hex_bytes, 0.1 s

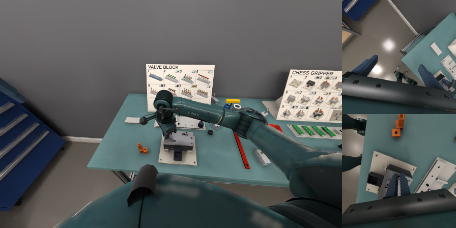R -25 458 314, 0 100 0, -50 0 86, 8. L -459 186 217, -13 97 22, 87 0 50, 110. Base. Head -10 45. Camera 1395, 0 71 71, 100 0 0

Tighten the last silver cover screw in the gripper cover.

8008008007FF80180FFF2800800800800800800000800800800800800
